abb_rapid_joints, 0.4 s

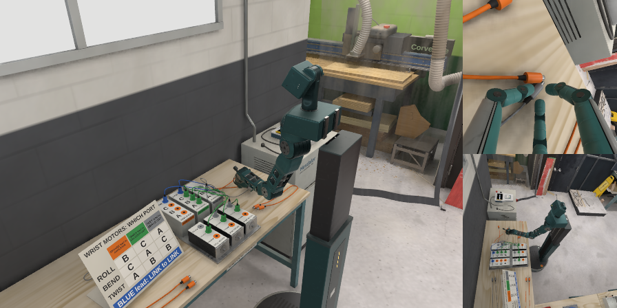R joints 20 19 68 -14 -45 125, 522 -292 33, -1 -75 -67, -90 -28 33, 22, tips 0 -20 152, 17 10 152, -16 9 152. Torso joints 752. Base. Camera -559 1183 1252, 56 -67 -48, -78 -63 -2
MoveAbsJ [20.1,19.3,68.2,-14.0,-45.5,125.1], vmax, fine, tool0;
g_MoveTo 22.3;
Set_thumb [0.0,-19.7,152.2];
Set_index [17.0,9.8,152.3];
Set_middle [-16.5,9.5,152.1];
Set_torso [752.2];
Set_base [0.0,0.0,0.0];

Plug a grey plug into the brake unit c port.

MoveAbsJ [20.3,19.6,66.9,-14.0,-44.4,125.1], vmax, fine, tool0;
g_MoveTo 22.6;
Set_thumb [0.0,-19.9,152.2];
Set_index [16.5,9.8,151.9];
Set_middle [-17.0,9.4,152.3];
Set_base [-0.1,0.0,0.0];
